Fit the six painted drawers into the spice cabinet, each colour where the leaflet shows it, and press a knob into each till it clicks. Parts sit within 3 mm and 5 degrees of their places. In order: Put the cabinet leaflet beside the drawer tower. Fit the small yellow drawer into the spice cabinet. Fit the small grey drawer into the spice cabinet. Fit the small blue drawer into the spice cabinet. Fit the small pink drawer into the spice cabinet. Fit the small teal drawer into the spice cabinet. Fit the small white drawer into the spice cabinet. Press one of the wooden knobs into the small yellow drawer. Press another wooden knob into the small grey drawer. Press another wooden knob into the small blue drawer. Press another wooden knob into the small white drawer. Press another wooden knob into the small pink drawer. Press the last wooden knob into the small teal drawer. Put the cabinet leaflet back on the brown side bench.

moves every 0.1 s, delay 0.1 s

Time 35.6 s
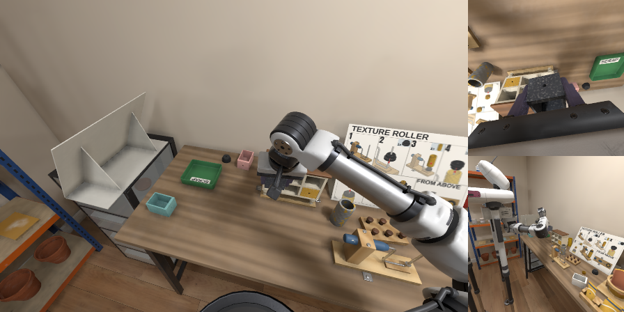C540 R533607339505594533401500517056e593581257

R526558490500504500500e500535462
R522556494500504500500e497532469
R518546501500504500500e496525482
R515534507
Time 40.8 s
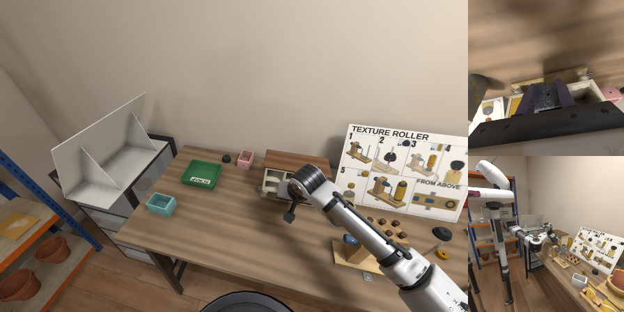C540 R551638353510591540403499525038e592598252

R503500516
R503500510
R501500506
R501500504
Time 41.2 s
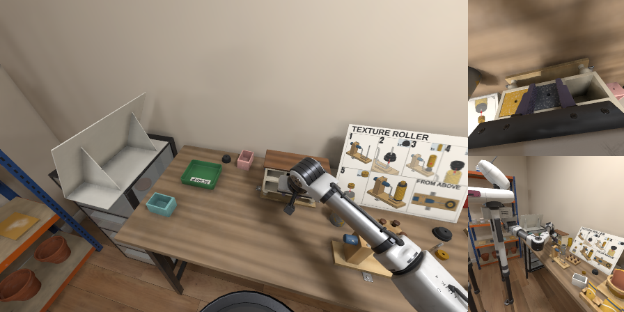C540 R552638357510591540403499525038e591598256

hold
hold
R500500499
R499499494
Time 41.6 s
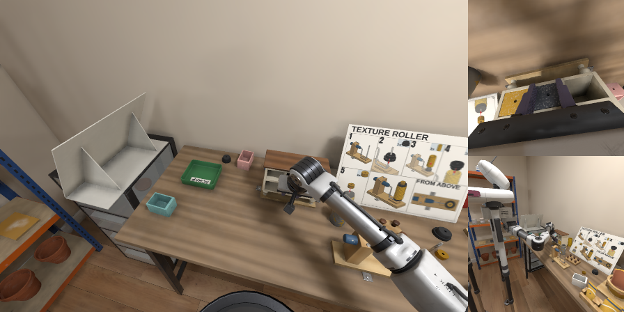C540 R552638357510591540403499525038e591598257

R495497484
R490490477500501500536
R484473480499502501500e503485497
R481455489498503502500e504473512
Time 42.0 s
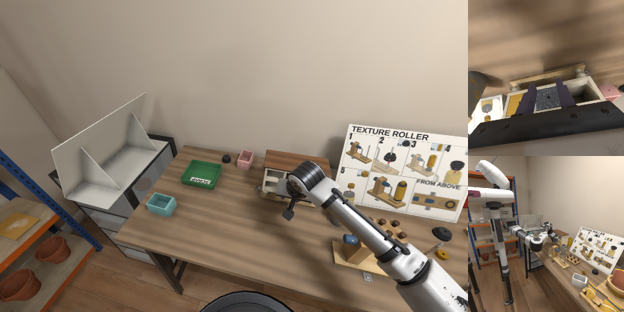C540 R548633350510591540404499526038e592596252

R482442500497506504500e502465527
R486436509495508505500e499462536
R492435519494510506500e495459542
R496437528494511507500
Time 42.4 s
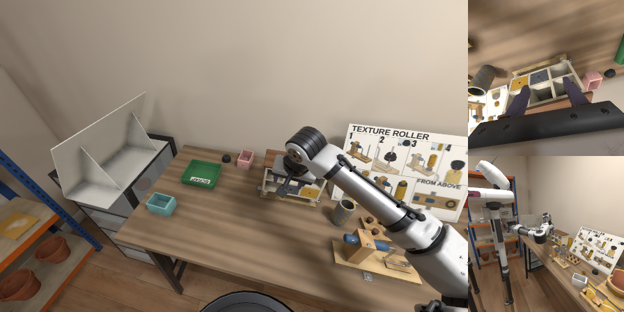C540 R543611351508593535406496535072e592585261

R503444536493512507500e487449538
R509451543493513507500e482447536
R514462551492514507500e476459542
R515477558492515507500e472477551
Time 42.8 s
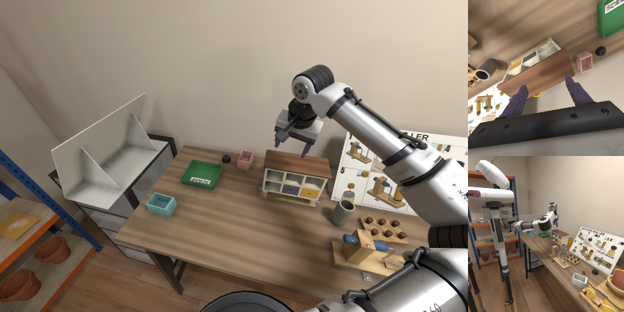C540 R546587370503597522416491554074e584561283

R514502560491516506500e469492554
R511524556491517505500e469504551
R505544548492516505500e472517545
R500556539493514504500e476524537
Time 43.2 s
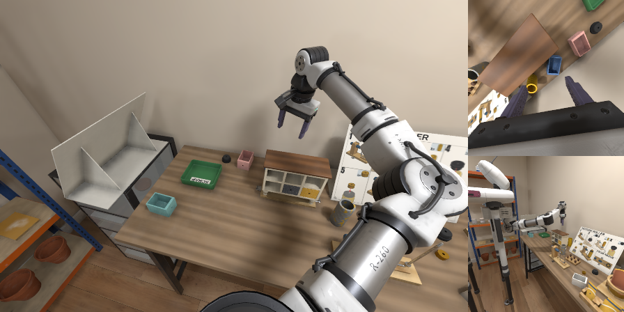C540 R549591390499599510430492571074e575560299

R494565529493512503500e480530529
R491568521494510502500e483532523
R490565514495509501500e486531518
R491559509495508501500e488529513
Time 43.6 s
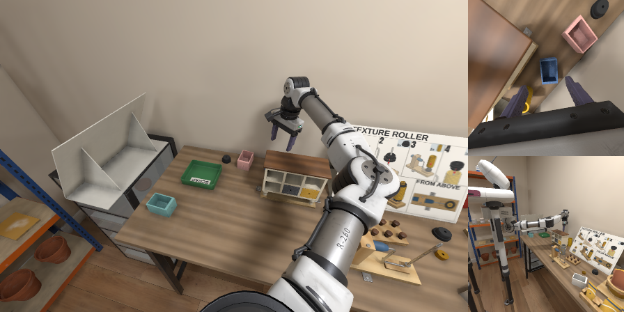C540 R546619402495600500444497583074e564573314

R493544505497506501500
R495531501498504500500
R497519500
R498511500
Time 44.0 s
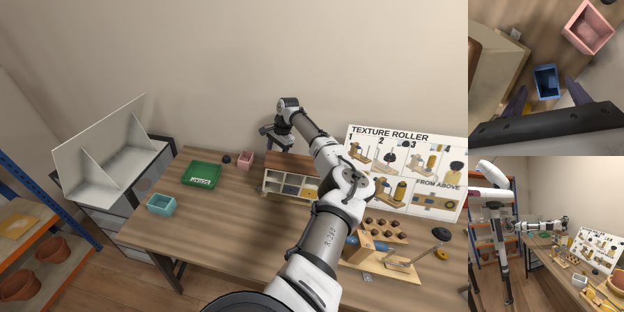C540 R544633403494600496449500586074e561580316

hold
hold
hold
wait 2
R501504500500501500500
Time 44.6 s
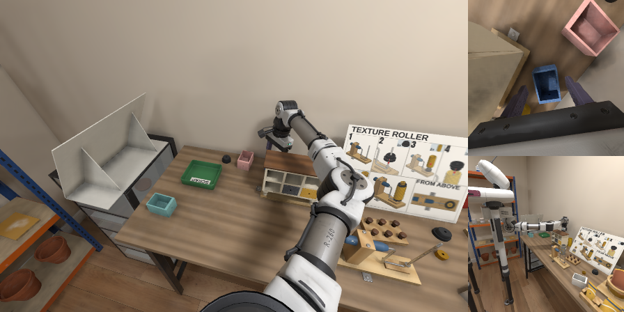C540 R544635403494600496449500586074e561582316

R502509500500502500500
R505517501500503500500
R506522502500504500500
R504525501
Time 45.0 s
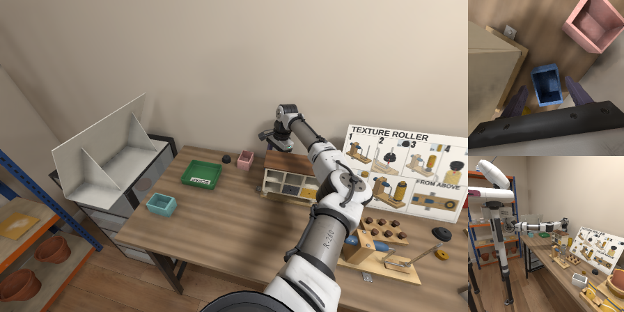C540 R546641404494600497453500588074e561585316

R500524501e499509500
R499517500
R499510500
R500504500
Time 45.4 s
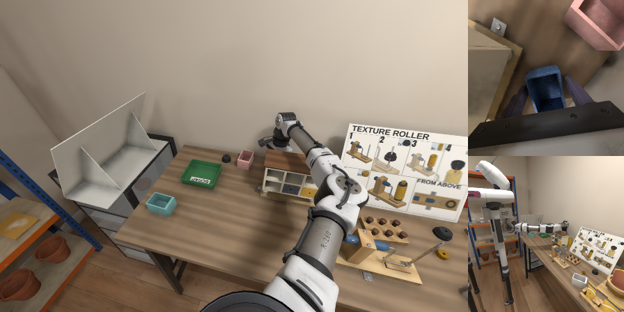C540 R546647404494600496453500589074e561587316

R500502500
hold
R500500500500501500460
R500500500500501500460
R500500500500500500460
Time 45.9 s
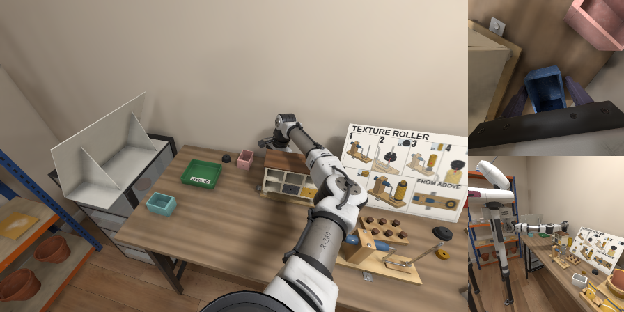C540 R546648404494600497454500589074e561588316

hold
R500500500500500500460
R500500500500500500490
R500500500500500500490
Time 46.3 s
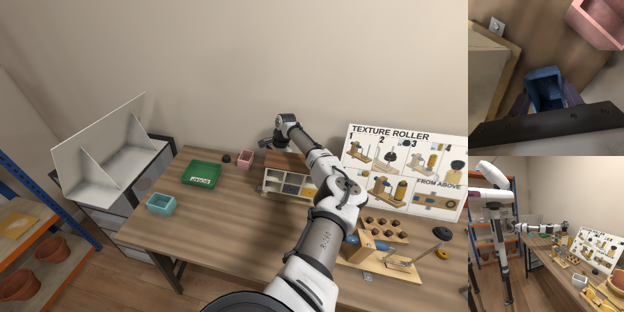C540 R546648404494600497454500589056e561588316

R500500500500500500490
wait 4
R500497500
R500493500
R500486500
R501479500
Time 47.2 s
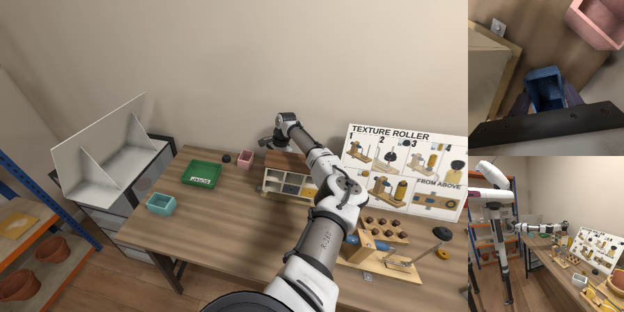C540 R546645404494600497454500589056e561586316

R504468499
R507458499e503477498
R510448496e504471496
R512440493e504469496
